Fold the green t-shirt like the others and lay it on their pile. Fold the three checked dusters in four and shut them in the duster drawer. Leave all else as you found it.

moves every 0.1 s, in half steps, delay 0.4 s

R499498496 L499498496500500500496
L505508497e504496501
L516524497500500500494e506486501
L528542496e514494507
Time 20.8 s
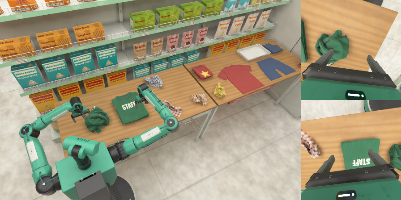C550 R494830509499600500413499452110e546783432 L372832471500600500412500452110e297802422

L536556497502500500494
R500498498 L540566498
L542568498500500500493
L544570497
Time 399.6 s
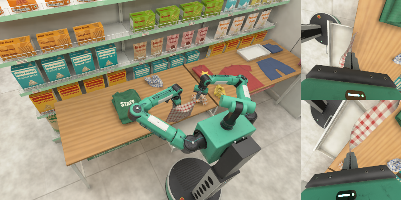C550 R611813519490599497404491527002e702783544 L559813495506600502457500590002e484753435

hold
hold
hold
hold
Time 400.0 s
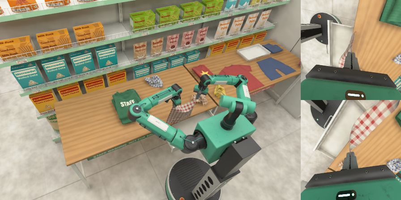C550 R611813519490599497404491527002e702783544 L559813495507600502457501590002e484753435

hold
hold
hold
hold
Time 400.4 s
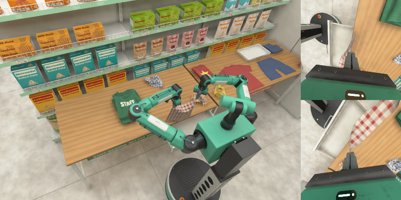C550 R611813519490599497404491527002e702783544 L559813495507600502457501590002e484753435

hold
hold
hold
R505494507498510500500 L495494503
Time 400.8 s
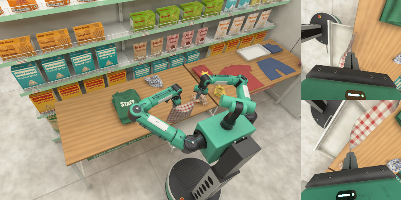C550 R611813519490599497404491527002e702783544 L559813495507600502457501590002e484753435

R509490516496518501500 L489490506
R511486526495526503500 L486488513502500500500
R511486533495532503500 L484488520
R505488536495534503500 L482492524
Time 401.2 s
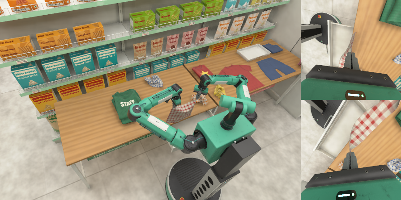C550 R611813519490599497404491527002e702783544 L559813495507600502457501590002e484753435

R499492535495534503500 L481494526
R493498536493534504500 L482498530
R487504537493534504500 L482504534502500500500
R485510538493534504500 L483510536502500498500e504508511
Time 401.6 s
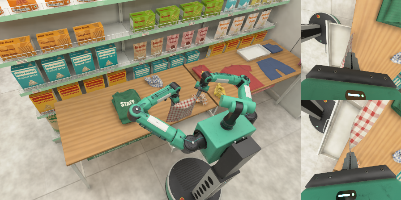C550 R613811525488599495411491545002e707783543 L556811498507600503458501591002e483753434

R483516536493532504500 L481516536
R484524534492524500500 L482522532500500498500
R485530529491518498500 L487528529495500497500
R485532527491514498500e486510503 L489532527495500497500
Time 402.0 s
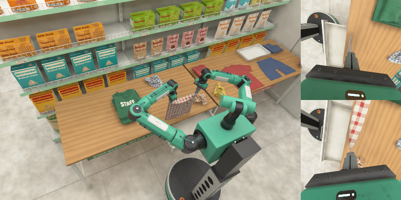C550 R611811534483598493427493568002e709783542 L552811506508600503458501591002e484755436

R485532527493512497500 L487534527495498497500
R485532529495508497500 L485534527
R485532529497506496500 L483532528498500498500
R485532529498504498500 L484532530e511514524
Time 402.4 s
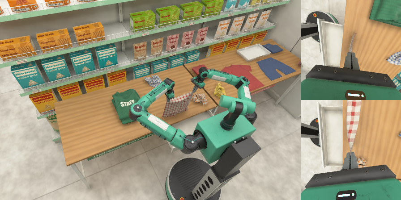C550 R607817542482598489440498580002e707787543 L548817514510600500458504591002e485758439

R485530529498504498500 L484530532498500498500
R486528531498504498500 L484530532
R484528532498504498500 L484532530498500500500
R484528530498504498500 L484530530498500500500
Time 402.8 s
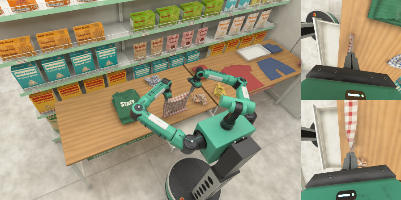C550 R604824549484598486445503583002e703789543 L545824520512599498458507590002e486763443

R484530530498504498500 L486530531498500498500
R486532531498504498500 L485530529
R486532531 L484530530
R486530531502502500500 L486532531
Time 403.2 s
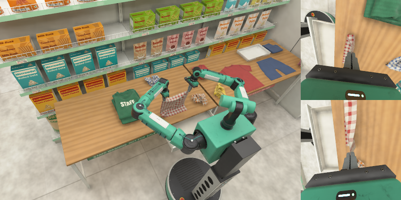C550 R600831556485598484447506585002e699791544 L541832528512599496458509590002e489766448

R486530531502502502500 L486532531e519516525
R486532531502504502500 L486530533502500502500
R484532530 L486530533
R484528530 L486530533
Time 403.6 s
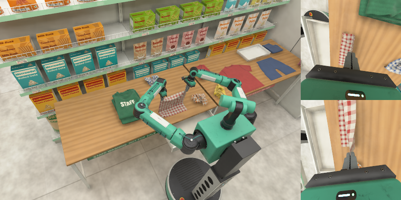C550 R597837562485597483449508586002e694794544 L538838534513599495458510590002e491771453

R486528531502502500500 L486530531502500502500
R486530531 L486530531
R485530529502502502500 L485530529502498502500
R487528525502502502500 L485526527
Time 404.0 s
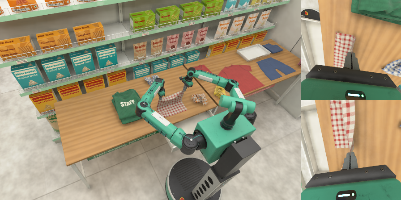C550 R594845570485597484450507587002e689797544 L535846542513599495458510590002e495774458

R490526522e471504498 L488524523502500502500
R491518516 L491516516
R494510511 L494512509
R499504504 L497504505
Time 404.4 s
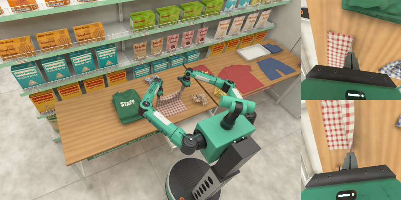C550 R590852577484598485452506587002e683799543 L531853550512599496457509590002e499779462

hold
hold
L502498498
hold
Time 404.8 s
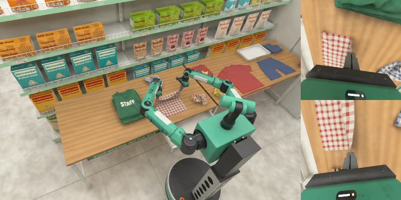C550 R589856581484598485452505587002e679800543 L529857553511599497458508590002e502782465

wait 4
R500500492507502503500 L498500490507500503500
R503502483513502505500 L498502480511500506500
R505504475518502509500 L500502467516500509500e467490468
R509506472520504510500 L505504462520500508500e464484462
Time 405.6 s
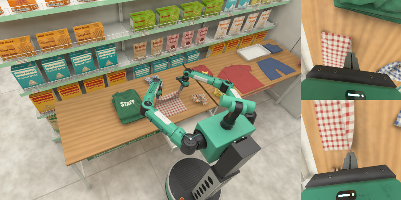C550 R589856581484598485452505587002e679800543 L529857554511599497458507590002e503782465

R512510467516504509500 L509506462518500509500
R513508465514502507500 L513506463514500507500
R513510465511500506500 L517510464511500506500
R515510464511502506500e534504495 L516510466513500504500
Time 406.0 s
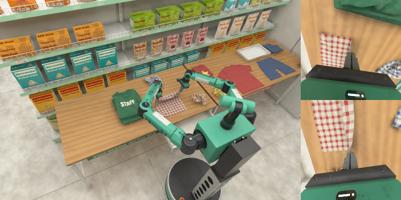C550 R589857578480598494453496588002e685802543 L529857550507600505457499590002e498781460

R515510464511502506500 L516508466513500505500
R515508464514500507500 L518510466513500505500
R518512466514500507500 L518512466511500506500
R518514468511500506500 L518516468511500506500
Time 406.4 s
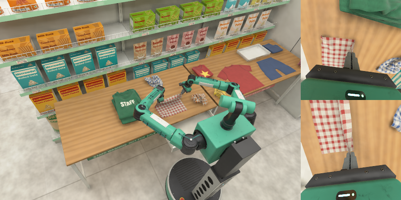C550 R591859571475597505455483588002e695804542 L532859542502599516458486590002e491778453

R516520468511500504500 L516518468511500506500
R515522471511500506500 L514520469511500506500
R512522469511500506500e513512491 L514522469511500506500e494510491
R513522471511500506500 L515522471511500506500
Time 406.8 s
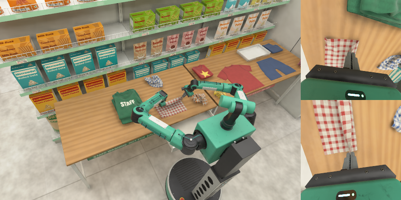C550 R595862564470594515457473586002e703805540 L535862535498597526459476588002e487778448

R513524471511500506500 L513522473511500506500
R515528473509500504500 L511524475511500504500
R513526475509500504500 L512528477509500504500
R511528473509500504500 L512528477509500506500
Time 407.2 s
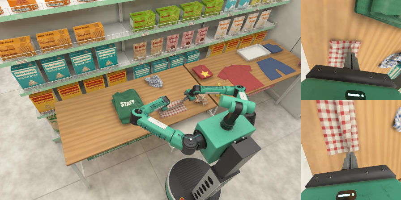C550 R598866559467592522458465584002e709808538 L538866530494594533460468586002e485780444

R511530473509500504500 L508530480509498506500
R512530477509500504500e513534481 L506530480507498505500
R510528480507500503500e513544475 L505528483507500505500
R509526484507502503500e511546473 L504522487
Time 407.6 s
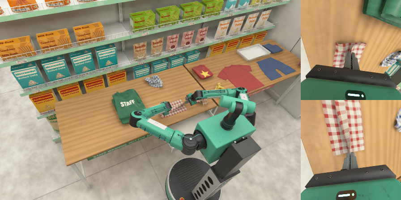C550 R601872552463588529459457580002e713812535 L541872524490591541461459582002e484785442

R505518487e508538478 L504518489505500503500
R504512491504500501500e505528483 L502512491
hold
L500500498
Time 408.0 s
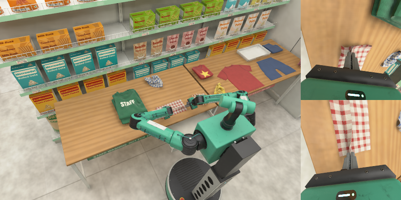C550 R603879548461586534460451578002e716819531 L542879520487588546462452579002e485791442

hold
hold
hold
hold
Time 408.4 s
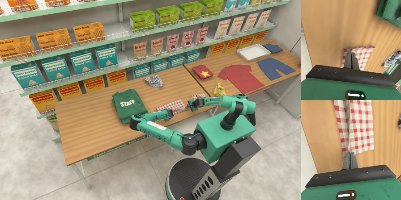C550 R604882546460584537461448576002e718825527 L543882519485587548463450579002e485793441

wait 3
R502500491 L504500491
R505500487500500502514e506516489 L509500484500500500514
R507496486500500502510e507520484 L509496482500500500510
R506492491500500500508e505518487 L506494489502500502512
R503494493e502516489 L503494493
R502496491500500500507e500514490 L502496491500500500518
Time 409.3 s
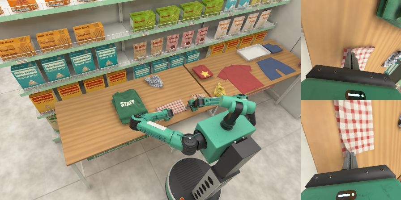C550 R604882546461584537461448576002e718825527 L543882518486587548463450579002e485793441

R505492485e504510491 L505492485
R511484475502500500508e508510488 L509486476500500500508
R516462470e513502493 L514462469
R518442470500500500500e515488501 L516444468
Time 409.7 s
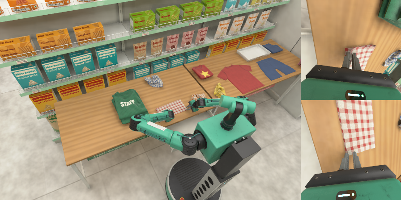C550 R605881543460584536461449577014e720829524 L544881516485586548463450578014e484794440

R512456479e509488504 L510458478
hold
hold
hold
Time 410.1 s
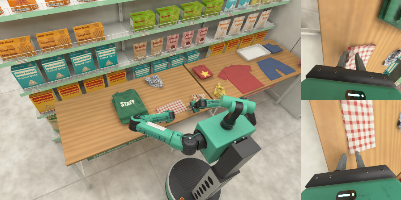C550 R607877539460584537461448576028e722831522 L546877511485586548463450578028e483792438

hold
hold
R502494500501494496500 L507490513496506501500
R500490502502486491500 L511482533491514504500
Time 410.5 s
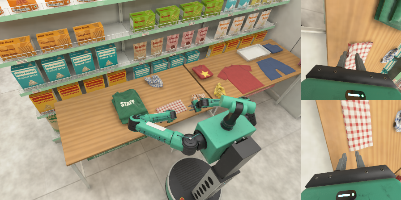C550 R608872537460584537461448576028e723829522 L547872509485586548463450578028e482789437

R499488506502478487500 L514474550487522507500e522456547
R501488506501474484500 L517472556485526507500e529452553
R501486506503472483500 L520472557483528507500
R499486504503472483500 L519474555483530507500
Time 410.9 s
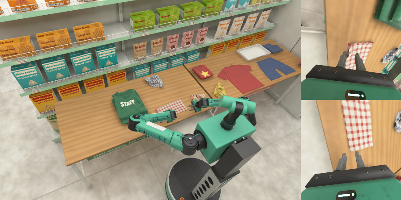C550 R608872537461584536459448575028e723829522 L548872510486587547465451580028e483789438

R499488504503472483500 L519476555483530507500
R499492504502472481500 L521480553483530505500
R499492504502472481500 L525484552483530505500
R499494506503472483500e482474520 L526486550485530507500
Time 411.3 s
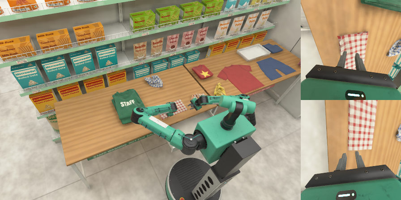C550 R608870538464588531444452567028e721824526 L551867520489590541480457588028e488779449

R501494504503470483500 L528488547485530507500
R501494504503470483500 L527490545483530507500
R499496504502472481500 L529494543483530507500
R499496504503472483500 L531496541485530507500
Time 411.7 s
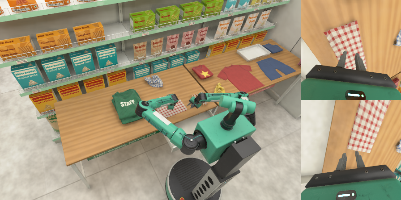C550 R608868540470592525423461550028e717820530 L556863534493595529505471596028e497774459

R496498503501472485500 L534498536487532505500e553508540
R496500503500470488500 L536500536488532500500
R496500503498470490500 L536502536489532498500
R495502503498470490500 L536508538491534498500
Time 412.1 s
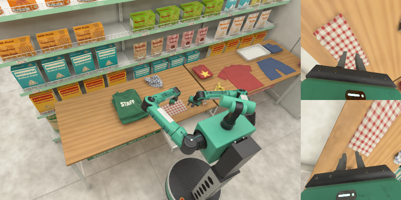C550 R608867541477595521409471531028e713815534 L562861544493598519528484595028e507773469

R492506502498470490500 L536512538491534498500
R492508500496470491500 L538514537489532498500
R492508502496468493500 L538516535489532498500
R492508502498468492500 L538516535491534498500
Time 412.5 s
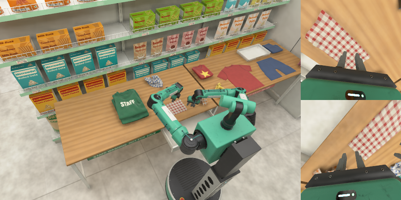C550 R608867542482597517403480510028e710812536 L570861553495599510550494586028e518776477

R492510502498470490500 L541520533491534498500
R490512500498470490500 L543522530490532500500
R492512502498472492500e475492509 L538522527492530500500
R494510499498476492500 L533520524494526499500e595530518
